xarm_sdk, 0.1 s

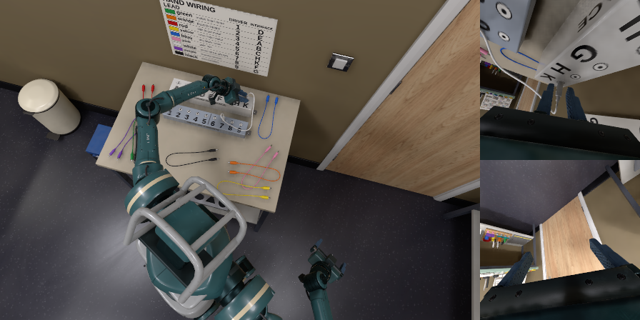R 410 -329 98, 71 0 -71, 0 100 0, 110. L 634 399 100, 60 -38 -71, 54 84 0, 24. Base. Camera 63 -134 1344, 26 24 -93, 74 -68 3
right.set_servo_cartesian([410.1, -329.3, 98.4, -180.0, 45.0, -179.8])
right.set_gripper_position(850)
left.set_servo_cartesian([634.1, 399.1, 100.4, -179.8, 44.9, 147.7])
left.set_gripper_position(188)
base.move(0.0, 0.0, 0.0)

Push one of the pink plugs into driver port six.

right.set_servo_cartesian([409.9, -329.2, 98.5, -180.0, 45.0, -179.8])
left.set_servo_cartesian([623.4, 405.6, 118.6, -179.8, 45.0, 147.7])
base.move(-0.2, 0.2, 0.0)
